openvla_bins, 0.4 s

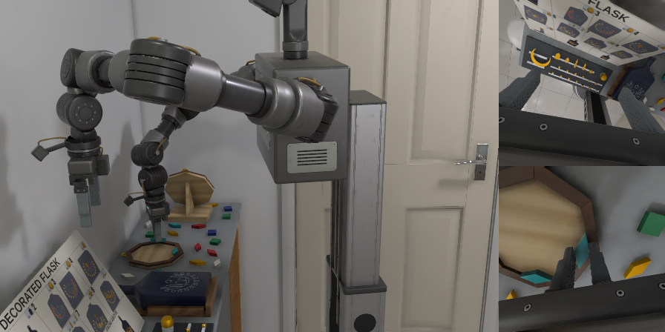R -308 236 1896, 2 96 29, -33 -27 90, 20. L -326 91 1165, 3 96 29, -10 -29 95, 110. Base. Camera 814, -3 -96 -29

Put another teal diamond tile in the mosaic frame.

129 130 129 128 128 128 34 128 128 128 128 128 128 255 128 128 128
